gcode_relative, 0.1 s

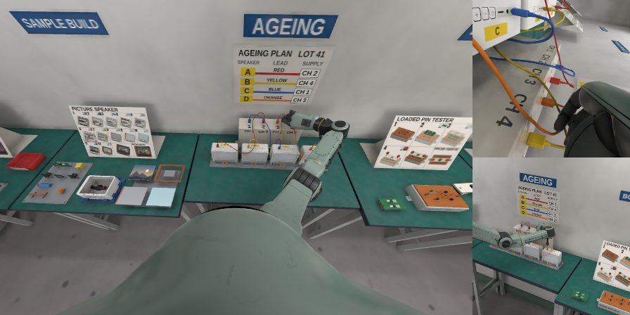R 789 -328 984, 91 1 -42, 4 99 11, 28, tips 23 24 129, 22 89 130, 8 52 87, -13 49 78. Base. Camera 102 -1 1575, 58 -1 -81, -2 -100 0

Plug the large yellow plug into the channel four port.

G91 G1 X-1.6 Y0.0 Z0.7 A0.0 B0.0 C0.0 S30.6
